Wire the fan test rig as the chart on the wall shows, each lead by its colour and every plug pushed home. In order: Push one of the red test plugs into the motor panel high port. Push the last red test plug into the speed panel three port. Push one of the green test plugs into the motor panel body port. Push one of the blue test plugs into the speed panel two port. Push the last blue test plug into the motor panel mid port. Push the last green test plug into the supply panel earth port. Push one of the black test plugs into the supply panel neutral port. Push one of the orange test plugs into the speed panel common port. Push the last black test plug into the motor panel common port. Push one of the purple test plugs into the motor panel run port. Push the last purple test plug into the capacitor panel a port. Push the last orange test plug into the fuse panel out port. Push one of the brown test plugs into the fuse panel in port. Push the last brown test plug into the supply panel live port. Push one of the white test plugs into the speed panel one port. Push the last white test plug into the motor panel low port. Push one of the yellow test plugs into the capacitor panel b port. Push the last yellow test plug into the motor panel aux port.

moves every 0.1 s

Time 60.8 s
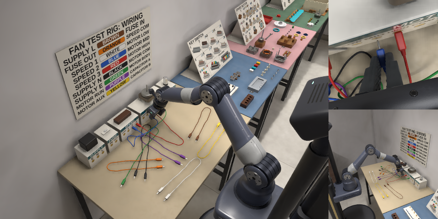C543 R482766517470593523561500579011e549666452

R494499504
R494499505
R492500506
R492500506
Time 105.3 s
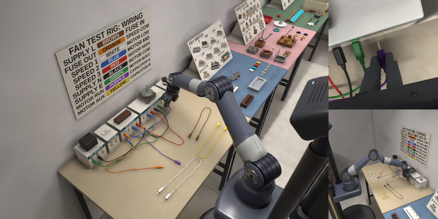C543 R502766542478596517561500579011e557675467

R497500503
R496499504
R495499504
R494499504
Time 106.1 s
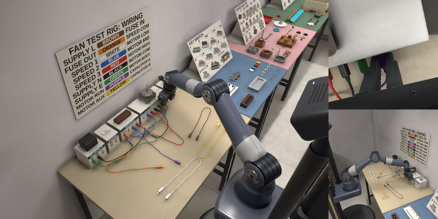C543 R498766545479596516561500579011e554681469

R499500501
R503500499
R504500498
hold
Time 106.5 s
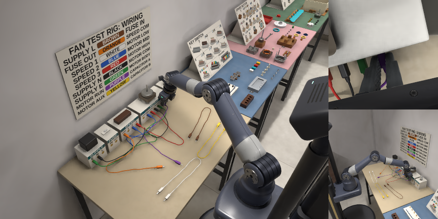C543 R498766545478596517561500579011e555680469

hold
R503500498499500499517
hold
hold
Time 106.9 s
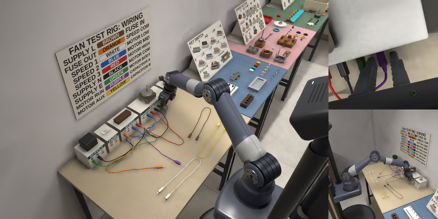C543 R499767545478596517561500579027e555680469

hold
R502495498
R504484492500499500500
R507475481500492501500
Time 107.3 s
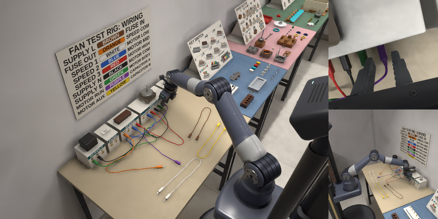C543 R500762542478596516560500580028e555677467

R509474464501476501500
R510481451501461501500
R508491446500454501500
R507498443499451502500
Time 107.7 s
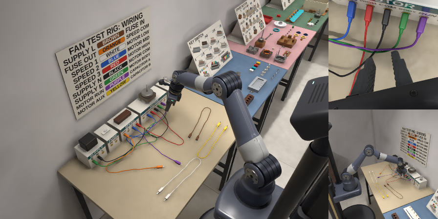C543 R504756522471596502507500600028e561663458

R506501442499450502500
R506501442499450502500
R507501443499450501500
R508501445499452501500
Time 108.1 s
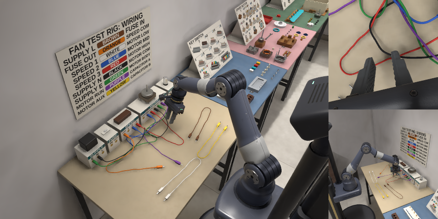C543 R506757498475595481437500578028e563657451

R510501445498451501500
R510500445498451501500
R510500445498450501500
R510500446498451500500
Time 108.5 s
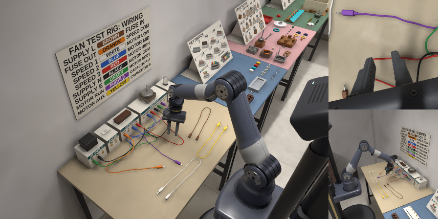C543 R510757474494594467401499516028e561653444

R510502447497451499500
R510504449498452499500
R509507454498454499500
R508511461498460499500
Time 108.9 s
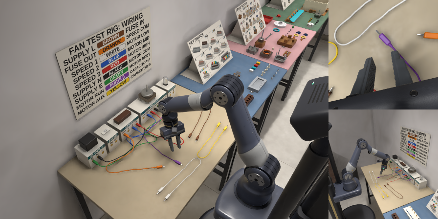C543 R514760453520593469415500448028e556651434

R506518475499472500500
R504519487499483500500
R502510495499493500500
hold
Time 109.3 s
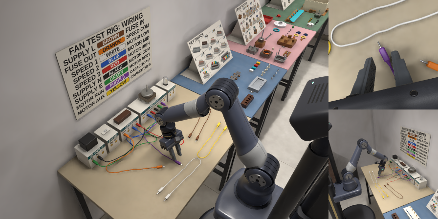C543 R515766447526593473428500430028e551653431

hold
hold
R501511500
R502521499
R503523499500501500500
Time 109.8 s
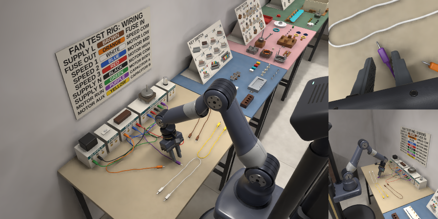C543 R515770447526593473428500431028e549654433

R502519499
R501511500
hold
hold
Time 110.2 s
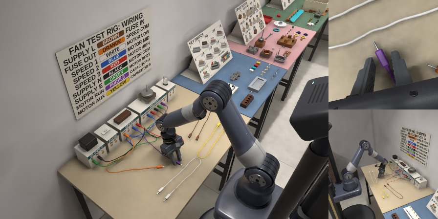C543 R516776447526593473428500431028e547657434

hold
hold
R501500500500500500472
hold
hold
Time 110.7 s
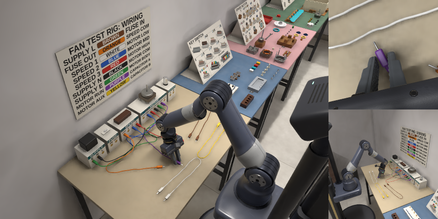C543 R516776447526593473428500431013e547657434

hold
hold
hold
R501497500
R501487501
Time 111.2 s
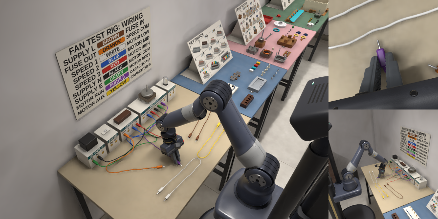C543 R516776447526593473428500431011e547657434

R501475503
R500470508
R500473510
R500485507
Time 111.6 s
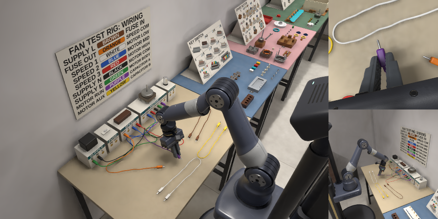C543 R516765450526593473428500431011e552652432

R500494503
hold
hold
R502497511500508500500
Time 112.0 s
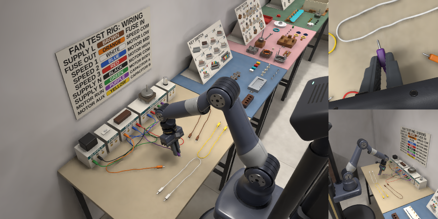C543 R515763451526593473428500431011e553652432

R503494525500519500500
R504492538500532500500
R504492548500541500500
R504492554500545500500
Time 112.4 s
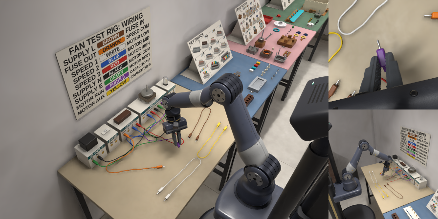C543 R516760466512593464405500469011e557654441

R505492556500547500500
R504492556501547500500
R503493558501547500500
R503494560501547500500
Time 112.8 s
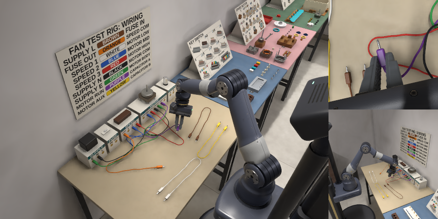C543 R518757491486593465408500539011e565657452

R504494560500548500500
R505496559500547500500
R507497560501548500500
R508499560501547500500
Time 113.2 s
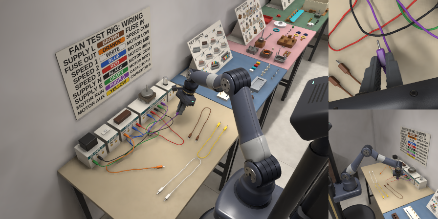C543 R520756518466593483456501590011e571660460

R508501560501547500500
R507504561501548500500
R505507558501547500500
R498512553501544500500
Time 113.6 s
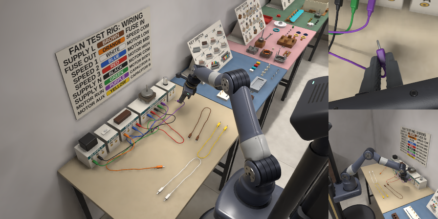C543 R523757544463593509526501597011e572667467

R492517546501538500500
R488517532501524499500
R488516520501512499500
R493509509
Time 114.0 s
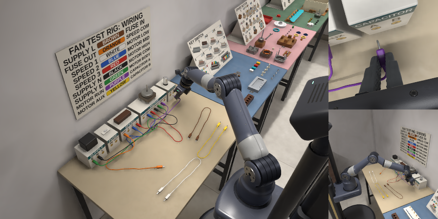C543 R519764558470593522560501580011e567678474

hold
hold
hold
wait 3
R498500500
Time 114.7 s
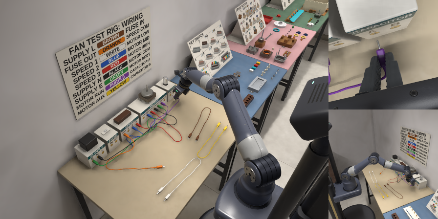C543 R518766560470593523561500579011e566679474

R495500501
R494500502
R495499503
R496499503
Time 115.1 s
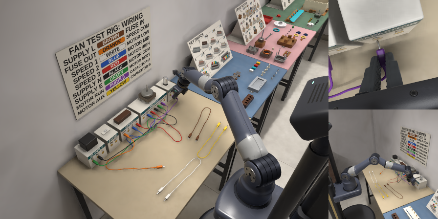C543 R515766561470593523561500579011e565681475

R497499502
R498500501
R499500500
hold
hold
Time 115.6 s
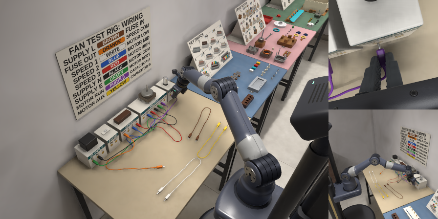C543 R514766562471593523561500579011e564683476

R497500501
R494499504
R493500505
R493500504
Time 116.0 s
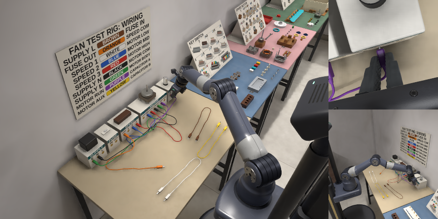C543 R513766563471593522561500579011e564685477

R494500504
hold
R499500500
R501500498
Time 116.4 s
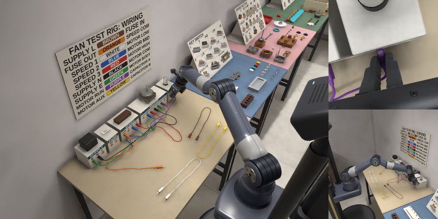C543 R512766563471593523561500579011e563685477

R502500497
hold
hold
R501500497500499500515
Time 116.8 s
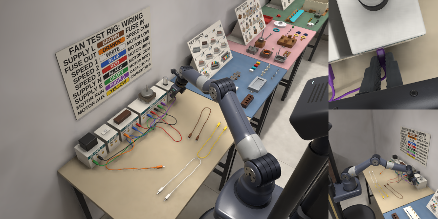C543 R512766563470592524561500579011e563684476

hold
hold
hold
R501497499
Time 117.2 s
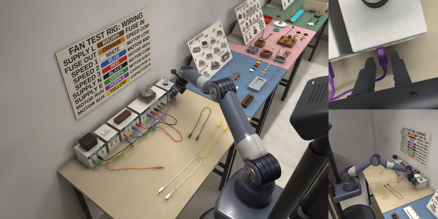C543 R513766563470593523561500579026e564684476

R503488495500501500500
R504478487500504500500
R501474470500513500500
R497479454500523500500
